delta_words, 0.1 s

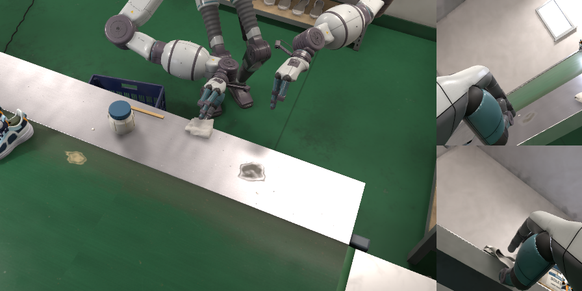R -4 1181 1010, -38 44 -82, -17 -90 -40, 23, tips 21 28 153, 22 89 155, 8 54 93. L 226 1070 975, -27 76 -59, 31 65 70, 0, tips 30 -54 100, 26 -59 153, 8 -54 93. Camera 1997, 3 80 60, 100 -4 0

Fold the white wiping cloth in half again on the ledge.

R left 3 near 4 open 1t500501500i499500500m500500499 L right 0t500499500i500499500m501499500
